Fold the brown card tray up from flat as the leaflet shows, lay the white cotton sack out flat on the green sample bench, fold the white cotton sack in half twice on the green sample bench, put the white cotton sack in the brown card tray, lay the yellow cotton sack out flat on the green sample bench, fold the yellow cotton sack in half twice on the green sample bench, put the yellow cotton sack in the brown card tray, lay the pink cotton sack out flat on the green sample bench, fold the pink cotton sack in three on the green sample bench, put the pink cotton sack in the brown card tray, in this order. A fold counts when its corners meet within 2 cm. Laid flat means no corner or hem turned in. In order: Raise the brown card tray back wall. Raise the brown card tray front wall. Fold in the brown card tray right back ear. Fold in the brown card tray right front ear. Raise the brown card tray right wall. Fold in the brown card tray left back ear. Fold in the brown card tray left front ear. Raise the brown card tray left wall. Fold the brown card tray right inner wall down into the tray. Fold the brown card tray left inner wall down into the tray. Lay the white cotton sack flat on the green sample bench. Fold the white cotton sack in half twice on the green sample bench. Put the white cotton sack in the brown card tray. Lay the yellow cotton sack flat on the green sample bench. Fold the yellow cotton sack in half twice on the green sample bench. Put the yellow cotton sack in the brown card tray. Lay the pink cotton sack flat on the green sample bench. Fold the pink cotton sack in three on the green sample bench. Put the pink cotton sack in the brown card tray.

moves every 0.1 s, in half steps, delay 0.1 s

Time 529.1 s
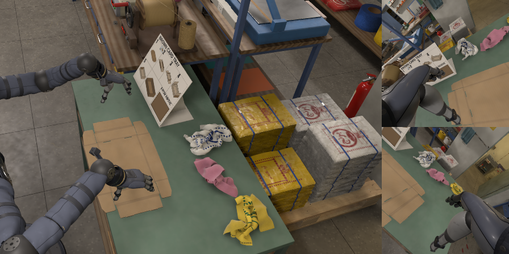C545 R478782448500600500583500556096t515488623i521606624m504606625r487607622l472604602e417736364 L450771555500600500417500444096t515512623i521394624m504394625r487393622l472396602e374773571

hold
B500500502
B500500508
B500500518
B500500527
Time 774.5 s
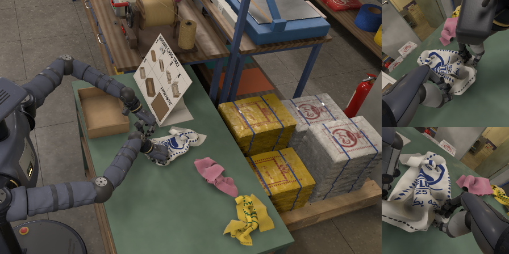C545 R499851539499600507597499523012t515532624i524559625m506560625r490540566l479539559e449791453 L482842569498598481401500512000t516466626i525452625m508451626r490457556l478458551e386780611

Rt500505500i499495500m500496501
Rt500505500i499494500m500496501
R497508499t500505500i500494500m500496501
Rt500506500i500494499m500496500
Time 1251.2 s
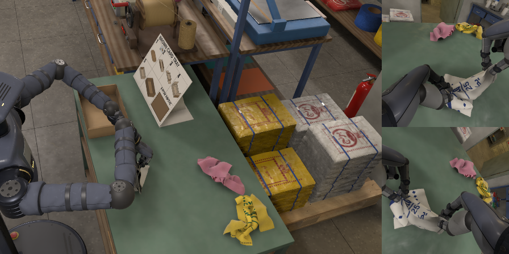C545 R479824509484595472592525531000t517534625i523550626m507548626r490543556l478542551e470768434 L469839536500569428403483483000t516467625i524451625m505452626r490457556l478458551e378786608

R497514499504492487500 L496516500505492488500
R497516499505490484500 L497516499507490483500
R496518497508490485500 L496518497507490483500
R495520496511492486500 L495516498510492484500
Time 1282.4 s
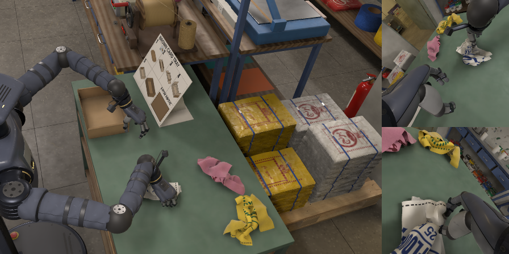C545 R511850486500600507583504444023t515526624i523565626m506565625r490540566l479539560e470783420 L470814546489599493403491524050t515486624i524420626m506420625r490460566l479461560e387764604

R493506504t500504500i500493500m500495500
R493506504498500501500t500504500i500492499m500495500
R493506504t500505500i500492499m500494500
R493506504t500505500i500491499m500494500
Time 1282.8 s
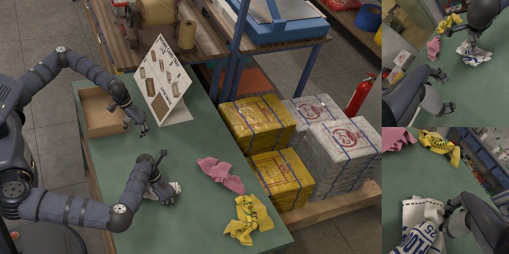C545 R510850487500600507583504444012t515531624i524558626m506558626r490540566l479539560e470783421 L470814546489599493403491524050t515486624i524420626m506420625r490460566l479461560e387764604

Rt500505500i499492499m500494500
Rt501506500i499498499m500494500
Rt501507500m500494500
Rt501508499m500494499
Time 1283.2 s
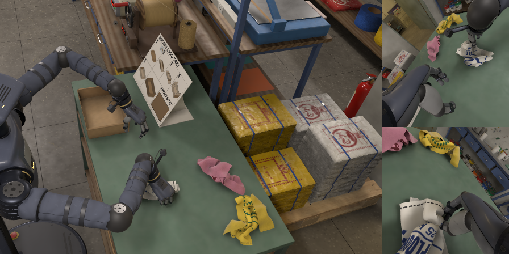C545 R509850487500600507582504444005t514534625i524555626m507551626r490540566l479539560e470783421 L470814546489599493403491524050t515486624i524420626m506420625r490460566l479461560e387764604

Rt501506498i499494499m500497498
R500506500t502511497i499491498m499495497r500500498l500500499
Rt502515495i498489497m499493496r500500497l501500497
Rt503521493i497488496m498491495r500500497
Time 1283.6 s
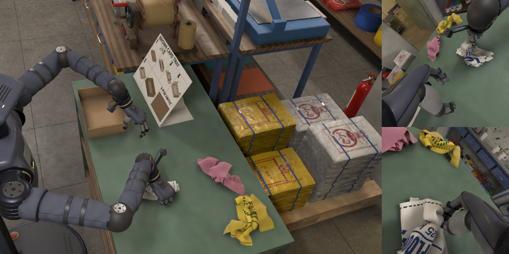C545 R509850487500600507583504444000t514536625i524553626m507550626r490540565l478539559e470783421 L470814546489599493403491524050t515486624i524420626m506420625r490460566l479461560e387764604

R499504498t504526490i496487495m498488494r500500497l501501497
R497496499m499488493r500500497l501501497
R497486499t504525490r500500497
R500462500t504525490i497488495m498488493r500500497l500500498
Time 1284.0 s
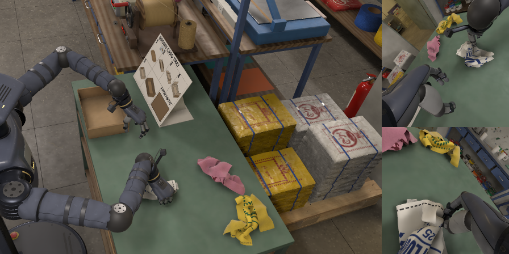C545 R509850487500600507583504444000t513538625i524550626m505548625r490540561l479540555e470783421 L470814546489599493403491524050t515486624i524420626m506420625r490460566l479461560e387764604

R500434500r500501497l500500498
R502426499l500500498
R500440500r500501498l500501498e501466497
R500462500
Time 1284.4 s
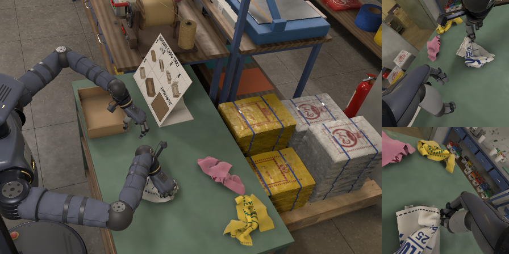C545 R509837487500600507583504444000t515541624i526551626m506544623r490541558l479540553e470778420 L470814546489599493403491524050t515486624i524420626m506420625r490460566l479461560e387764604

R500484500r499501498 L500502500
Rl500501499
Rr500501499
Rt502522490r500501499
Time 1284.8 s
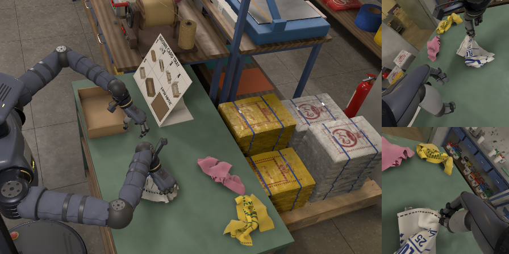C545 R509833487500600506583504444000t516542624i526551626m506544623r490542556l478541551e470775420 L470814546489599493403491524050t515486624i524420626m506420625r490460566l479461560e387764604

hold
hold
hold
Rr500501500
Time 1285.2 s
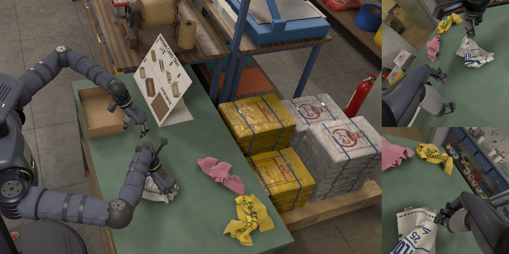C545 R509833487500600507583504444000t516542624i526551626m506544623r490543556l478542551e470775420 L470814546489599493403491524050t515486624i524420626m506420625r490460566l479461560e387764604

hold
hold
hold
hold
